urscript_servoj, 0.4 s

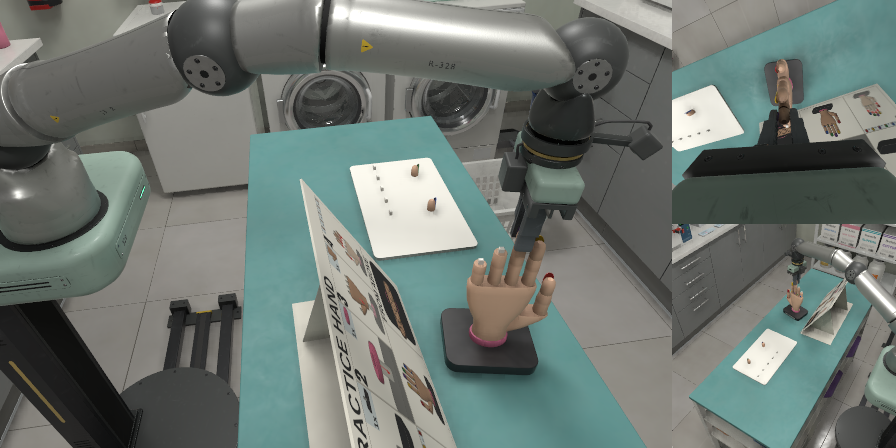R joints 23 65 16 34 -14 84 0, 719 -222 233, -3 2 -100, -23 -97 -1, 16. Torso joints 594. Base. Camera 450 -626 623, 6 77 -64, 99 -12 -5
servoj([0.4001, 1.1394, 0.2875, 0.5920, -0.2511, 1.4625, -0.0084])
rq_move(218)
set_torso([0.594])
set_base([0.000, 0.000, 0.0000])

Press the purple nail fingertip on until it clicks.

servoj([0.4006, 1.1474, 0.2859, 0.6001, -0.2512, 1.4474, -0.0076])
rq_move(255)
